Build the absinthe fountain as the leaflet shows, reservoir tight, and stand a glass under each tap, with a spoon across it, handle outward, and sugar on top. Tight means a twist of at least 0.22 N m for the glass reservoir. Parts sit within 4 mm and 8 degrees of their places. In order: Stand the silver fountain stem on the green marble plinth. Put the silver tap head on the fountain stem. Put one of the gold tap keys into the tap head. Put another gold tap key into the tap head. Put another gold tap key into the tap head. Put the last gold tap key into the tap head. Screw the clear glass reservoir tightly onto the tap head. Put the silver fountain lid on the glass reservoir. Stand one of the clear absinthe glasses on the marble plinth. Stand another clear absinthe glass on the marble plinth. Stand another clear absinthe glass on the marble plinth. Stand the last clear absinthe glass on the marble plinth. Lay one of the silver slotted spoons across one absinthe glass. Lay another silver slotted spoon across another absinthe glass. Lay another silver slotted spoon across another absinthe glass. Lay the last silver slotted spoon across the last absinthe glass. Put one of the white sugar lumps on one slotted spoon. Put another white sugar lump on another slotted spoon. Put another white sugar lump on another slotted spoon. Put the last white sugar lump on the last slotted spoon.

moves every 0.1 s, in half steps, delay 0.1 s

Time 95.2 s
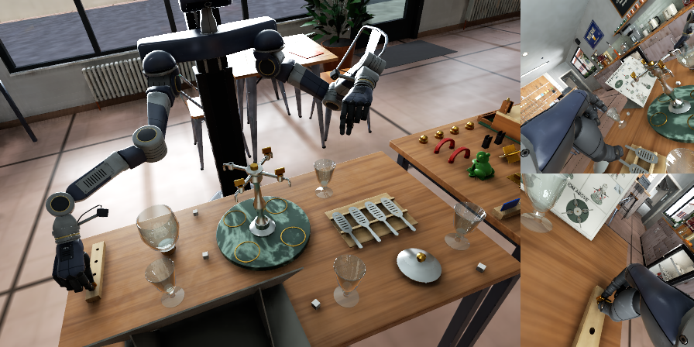C537 R362683374502600492529491405000t515536625i517554626m506544574r490540566l479539560e398623461 L550621452477586455538550577048t515496624i515411625m506457574r490460566l479461559e561639552

Rt502522491i504477489m500500497l501500497
Rt503523491i505477490m500500497r500500497
Rt503522491m500500497r500500497l501500497
Ri504477489m500500497
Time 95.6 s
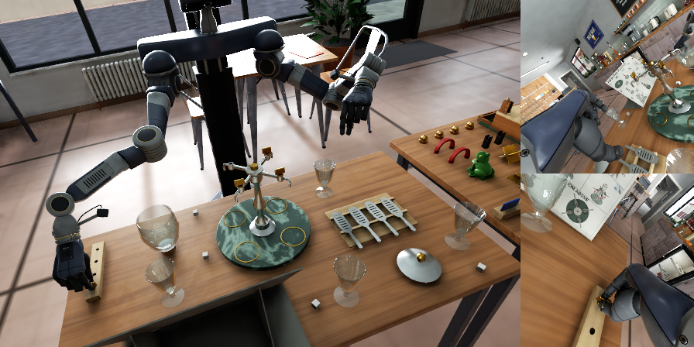C537 R362683374502600492529491405000t515537624i517552626m506544570r490540563l479539557e398624461 L550621452477586455538550577048t515496624i515411625m506457574r490460566l479461559e561639552

Rm500500497r500500497l500500498
Rm500500497l500500498
hold
Rm500500497r499501498l500501498
